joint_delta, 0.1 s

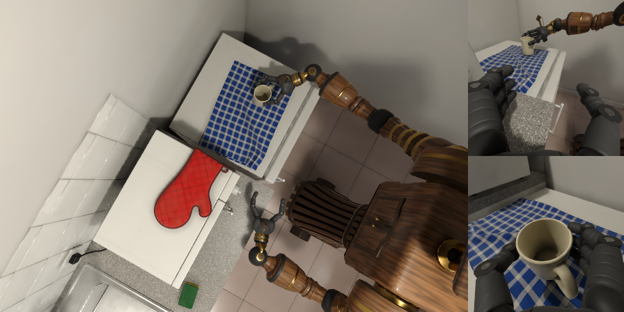R joints 21 24 56 93 -58 2, 688 -314 91, 64 67 -37, 72 -69 0, 72, tips 0 -46 145, 23 41 146, 0 43 147, -23 42 147. L joints -10 15 104 91 -72 8, 449 96 158, 27 -94 -21, -96 -27 0, 100, tips 0 60 145, 23 -58 146, 0 -58 146, -23 -58 147. Torso joints 898. Camera 616 99 1385, 4 -8 -100, -88 -48 0

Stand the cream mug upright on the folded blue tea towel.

R501499494502500494485t500525496i500485498m500487499r500484498 L500500500500500500501t500500500i500500500m500500500r500500500
